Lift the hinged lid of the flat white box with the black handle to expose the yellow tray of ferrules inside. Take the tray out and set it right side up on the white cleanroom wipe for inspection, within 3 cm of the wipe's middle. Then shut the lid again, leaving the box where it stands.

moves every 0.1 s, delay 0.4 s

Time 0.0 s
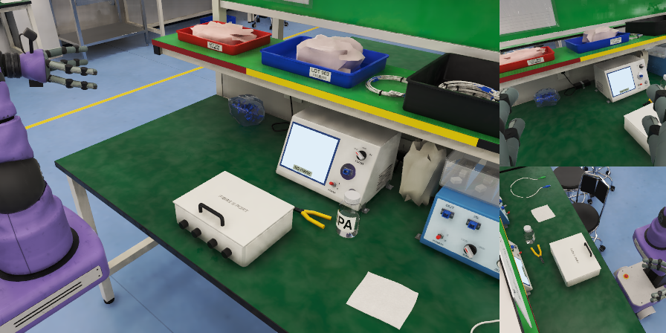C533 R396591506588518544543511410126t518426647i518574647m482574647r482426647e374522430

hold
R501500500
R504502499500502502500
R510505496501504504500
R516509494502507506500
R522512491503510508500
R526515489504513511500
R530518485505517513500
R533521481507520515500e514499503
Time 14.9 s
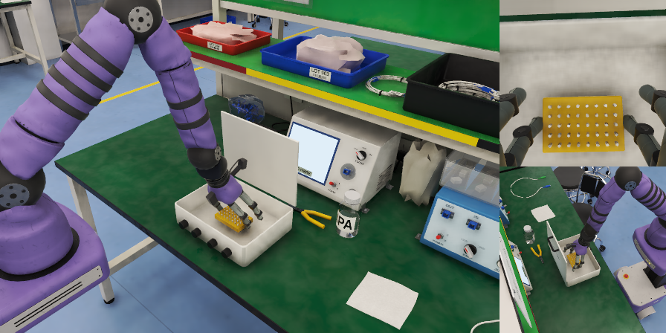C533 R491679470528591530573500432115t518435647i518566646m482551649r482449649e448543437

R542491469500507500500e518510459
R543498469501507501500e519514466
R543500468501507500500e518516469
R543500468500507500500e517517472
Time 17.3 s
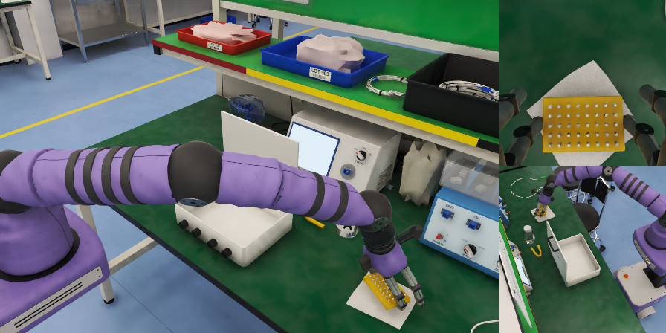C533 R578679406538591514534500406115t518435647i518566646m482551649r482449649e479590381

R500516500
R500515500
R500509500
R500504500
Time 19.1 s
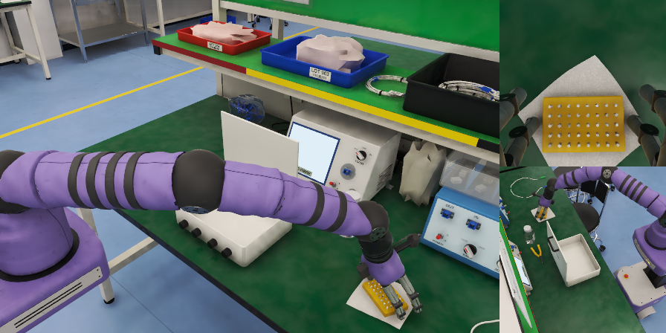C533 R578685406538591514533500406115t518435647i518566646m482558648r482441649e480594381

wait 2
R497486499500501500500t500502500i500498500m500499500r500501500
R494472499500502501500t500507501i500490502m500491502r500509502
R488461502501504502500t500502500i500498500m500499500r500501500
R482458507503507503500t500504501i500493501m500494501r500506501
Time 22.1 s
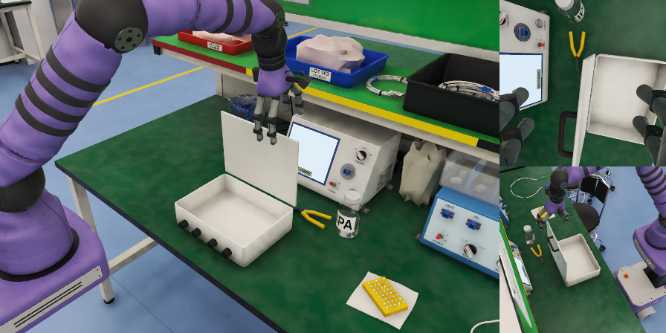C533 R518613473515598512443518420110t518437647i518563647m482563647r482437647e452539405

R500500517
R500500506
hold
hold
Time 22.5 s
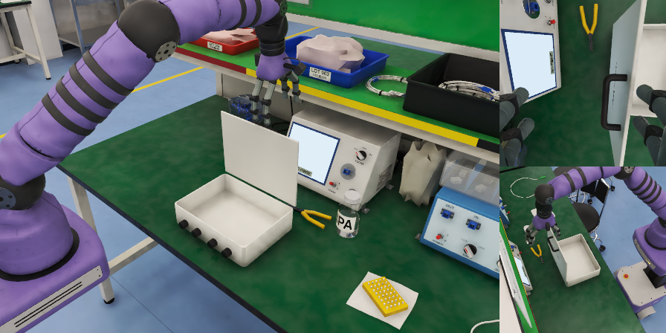C533 R517614494509599509435513425110t518437647i518563647m482563647r482437647e459549424

R501512501497500503500
R502524501494500506500
R503529502494500506500
R500525501496500503500
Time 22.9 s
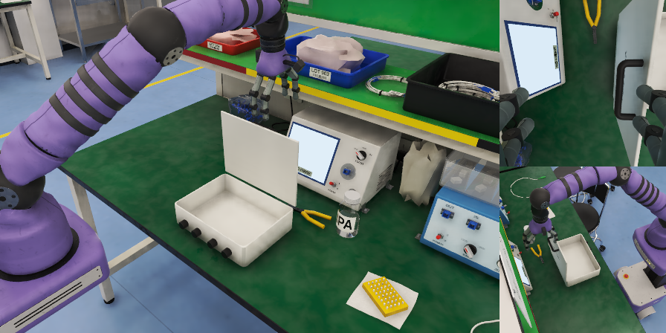C533 R517614499508599509434512426110t518437647i518563647m482563647r482437647e460552428

R497519497
R494512493501500499500
R487503485504500497500
R479497477506500495500
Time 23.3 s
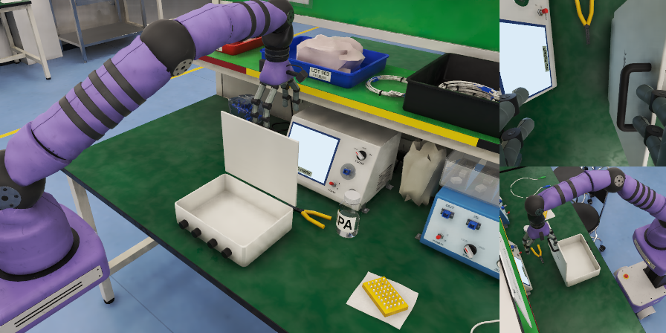C533 R517622499501600502433503426110t518437647i518563647m482563647r482437647e463559434

R471498468508500493500
R467504464509500492500
R465511463509500492500
R465518464509500493500
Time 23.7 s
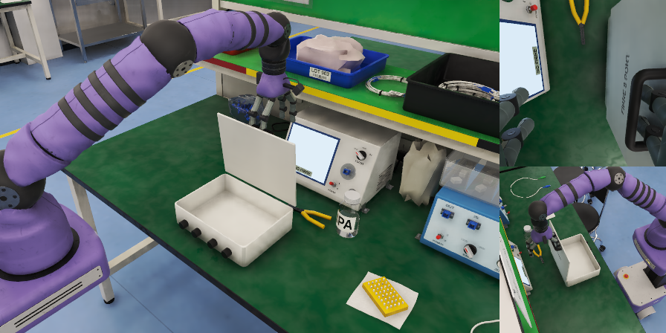C533 R514628496503600503433504425110t518437647i518563647m482563647r482437647e463555428

R468525465509500493500
R471530468509500492500
R475534473508500492500
R479534478508500493500
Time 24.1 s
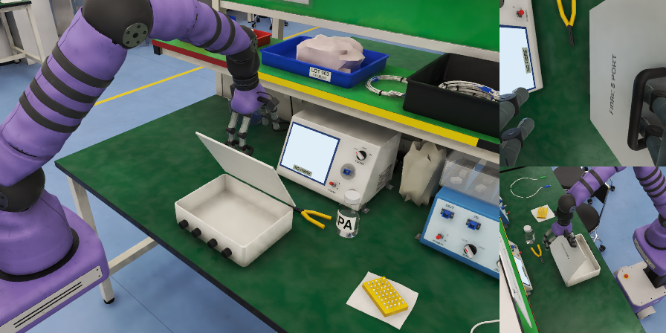C533 R501630481515597516435522427110t518437647i518563647m482563647r482437647e449537407

R486528486506499495500
R490520493504499497500
R493516495503500498500i500499500
R495513495503501498500e495502529
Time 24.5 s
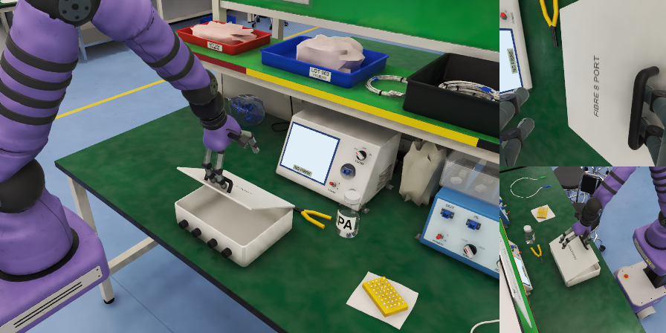C533 R489643467528592529439540432111t518437647i518564647m482563647r482437647e435528402

R497511495502501498500e498503524
R499508496501500498500
R499506497501500498500
R499505498
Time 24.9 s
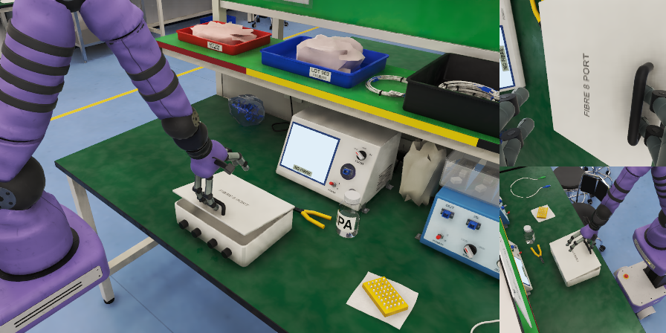C533 R484653463532587537442549435111t518437647i518564647m482563647r482437647e431526415

R499504499501500499500
R500503499
R500503499
R499503500
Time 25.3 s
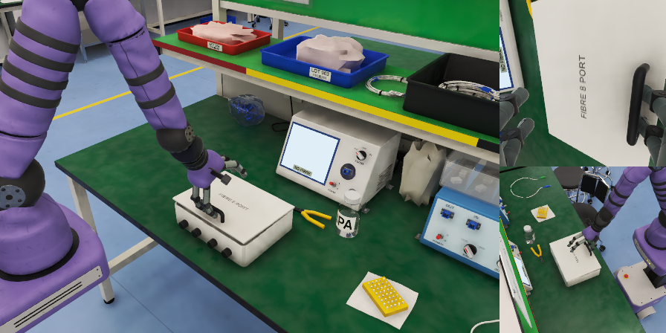C533 R483657461535585539443553437111t518437647i518563647m482563647r482437647e431527423

R499502499500500499500i500499500
R500501499
hold
R500500500
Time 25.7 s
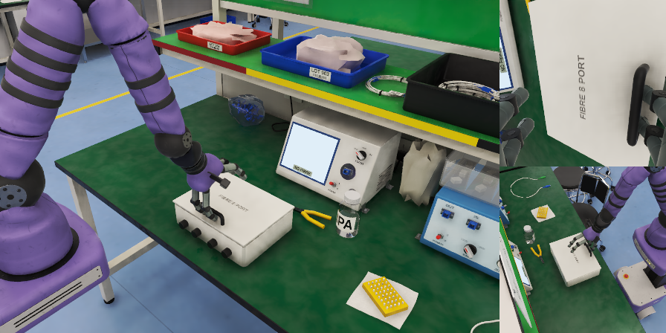C533 R483659461536584540444554437111t518437647i518563647m482563647r482437647e432528424

hold
hold
R498500498500500501500
R495501495499500501500
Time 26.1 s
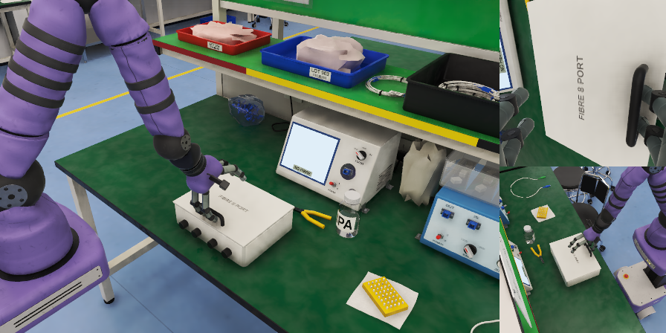C533 R483660461537584540444554437110t518437647i518563647m482563647r482437647e432529425

R492498491498500502500
R490493489496500504500
R492491491496500504500
R495493496
R498494498498500501500
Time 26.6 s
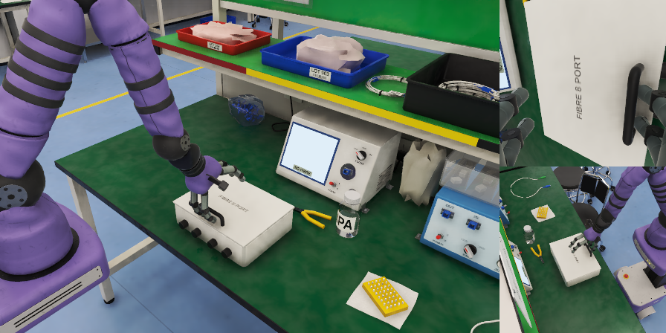C533 R482660460536585539444553437110t518437647i518563647m482563647r482437647e432529425

R498493498498500502500
R497493498499500502500
R498494497499500501500
R497496497498500502500
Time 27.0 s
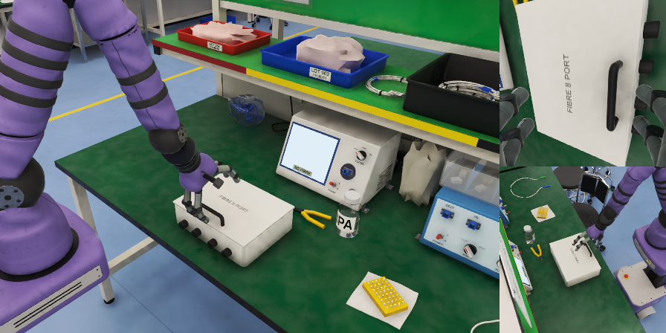C533 R478657456532588536441548435110t518437647i518563647m482563647r482437647e428525420

R494498497498499504500
R496495497e508502467
R502489498499501499500e505502464
R503485500498501499500e505504459
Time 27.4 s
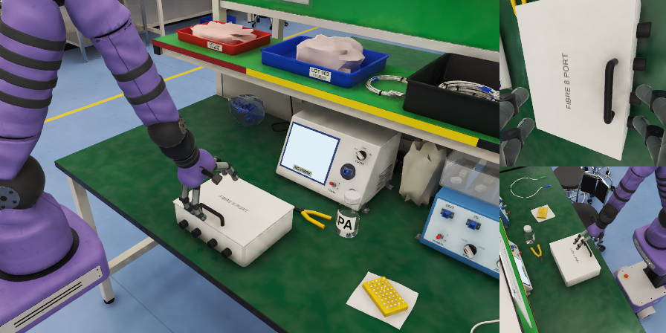C533 R477654455530589533440545434110t518437647i518563647m482563647r482437647e426524415

R501483499498500502500e504506459
R498481499498499504500e502505464
R497481500497499503500e500505472
R499480500497500503500e499504478
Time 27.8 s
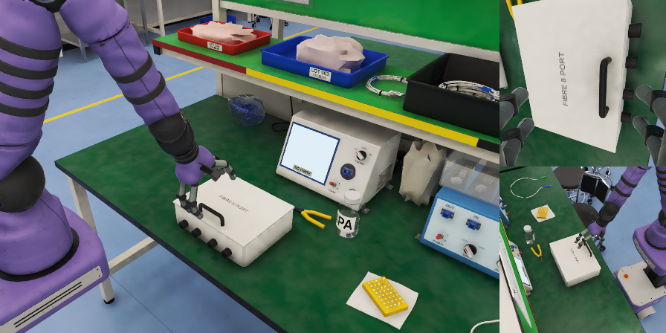C533 R476651454528591531439542432110t518437647i518563647m482563647r482437647e428524401

R500478500496500504500e499504482
R500483500497500504500
R499493501499500502500
hold
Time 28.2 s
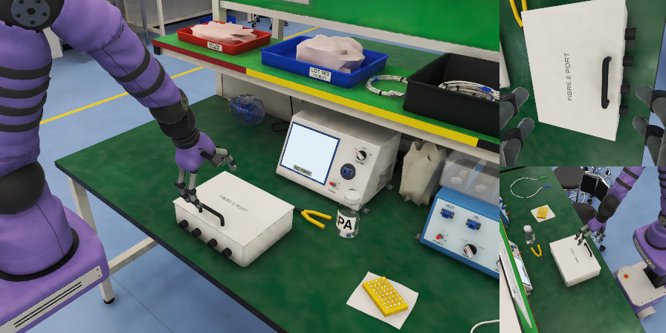C533 R476643453525593527438537431110t518437647i518563647m482563647r482437647e429526386

R500500500
hold
hold
hold
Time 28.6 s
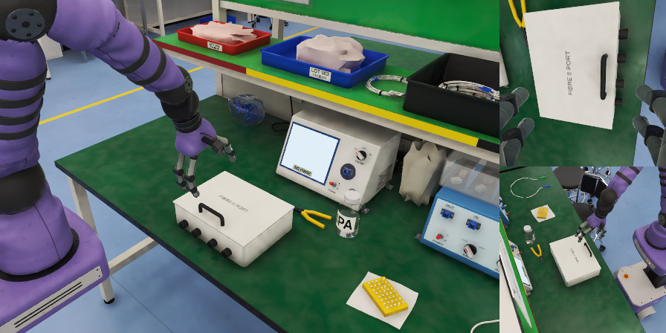C533 R476637453521595523436531429110t518437647i518563647m482563647r482437647e429527381

hold
hold
hold
hold
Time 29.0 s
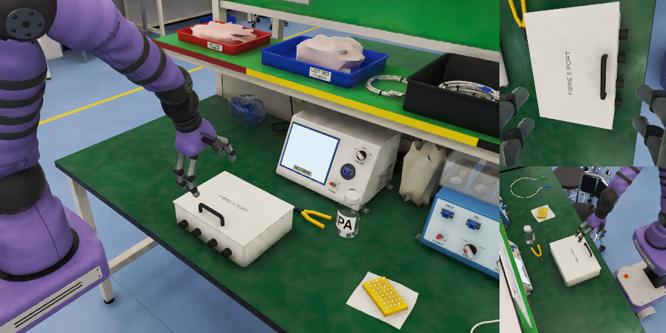C533 R476637453521595523436531429110t518437647i518563647m482563647r482437647e429527381

hold
hold
hold
hold
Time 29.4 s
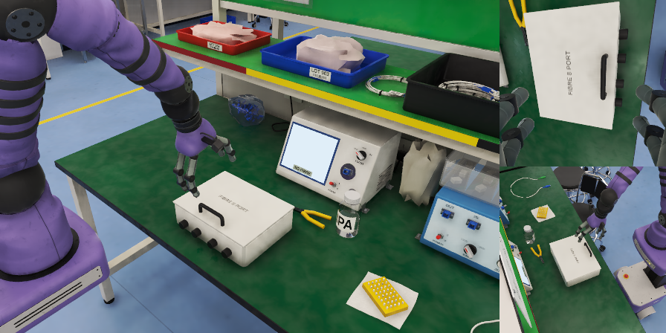C533 R476637453521595523436531429110t518437647i518563647m482563647r482437647e429527381

hold
